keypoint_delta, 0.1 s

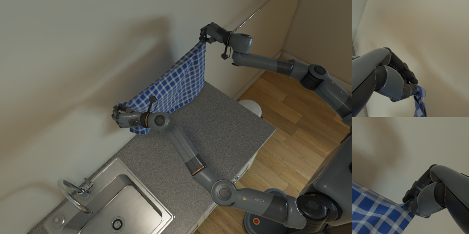R 41 842 934, -53 72 45, -53 -69 48, 0, tips 14 39 124, 24 50 125, 6 51 126, -13 48 121. L -337 843 552, -60 33 73, 80 21 56, 0, tips 15 -39 123, 24 -52 125, 6 -51 126, -13 -47 121. Camera 2276, -9 86 50, 99 11 0

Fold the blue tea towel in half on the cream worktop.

R500500500500500500500500500t507535483i498479489m500487493r500500500 L500500500504501502497499497t506467483i498520490m500513493r500499500
